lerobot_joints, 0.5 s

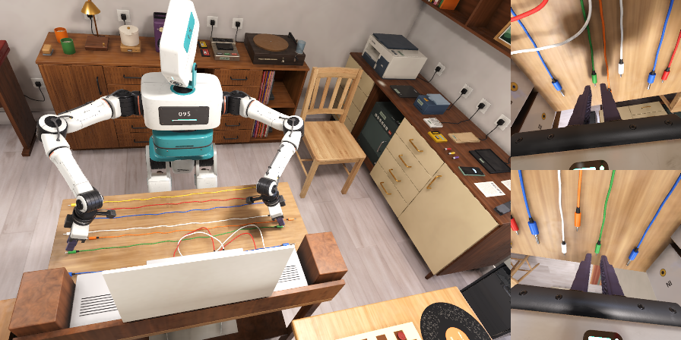R joints 105 46 -120 81 -98 86 -57, 534 -435 57, 1 -43 -90, 100 2 0, 19. L joints 102 42 -115 84 81 -90 130, 529 377 54, 1 42 -91, -100 4 0, 20. Torso joints 304. Base. Camera 1222 -79 1151, -65 27 -71, 23 96 16
{"right_j1.pos": 104.7, "right_j2.pos": 46.2, "right_j3.pos": -120.3, "right_j4.pos": 81.1, "right_j5.pos": -98.5, "right_j6.pos": 85.6, "right_j7.pos": -56.9, "right_grip.pos": 15, "left_j1.pos": 101.7, "left_j2.pos": 41.9, "left_j3.pos": -115.3, "left_j4.pos": 84.5, "left_j5.pos": 81.0, "left_j6.pos": -89.6, "left_j7.pos": 129.7, "left_grip.pos": 15, "t1.pos": 303.6, "forward.pos": 0.0, "left.pos": 0.0, "turn_left.pos": 0.0}

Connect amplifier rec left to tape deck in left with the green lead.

{"right_j1.pos": 100.5, "right_j2.pos": 44.1, "right_j3.pos": -122.3, "right_j4.pos": 77.6, "right_j5.pos": -98.4, "right_j6.pos": 81.0, "right_j7.pos": -55.7, "right_grip.pos": 15, "left_j1.pos": 97.7, "left_j2.pos": 41.9, "left_j3.pos": -116.0, "left_j4.pos": 85.0, "left_j5.pos": 77.7, "left_j6.pos": -85.3, "left_j7.pos": 129.6, "left_grip.pos": 15, "t1.pos": 303.2, "forward.pos": -0.1, "left.pos": 0.0, "turn_left.pos": 0.0}
